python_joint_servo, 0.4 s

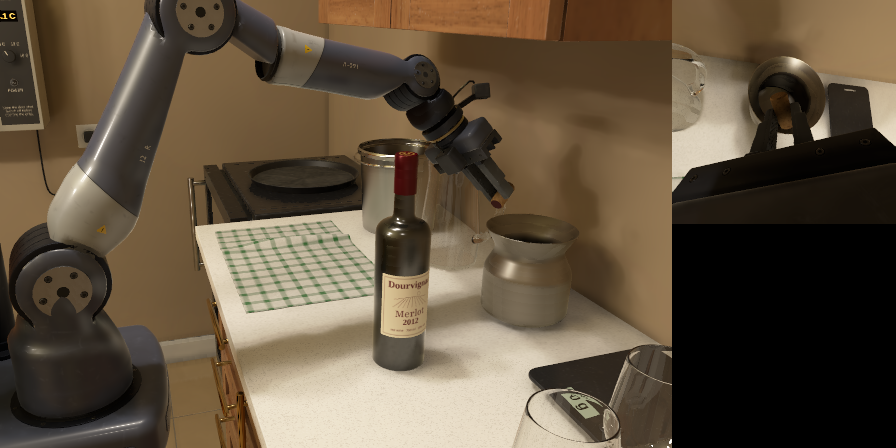R joints -8 36 66 -25 42 -1, 706 27 208, 63 -20 -75, 23 -88 43, 20. Torso joints 518. Camera 171 -780 480, 29 90 -33, 95 -31 1
arm.servo_j([-0.140, 0.623, 1.159, -0.441, 0.740, -0.016])
arm.gripper.move(0.020)
torso.move(0.518)

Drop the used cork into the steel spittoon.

arm.servo_j([-0.099, 0.778, 0.994, -0.434, 0.741, -0.027])
arm.gripper.move(0.013)
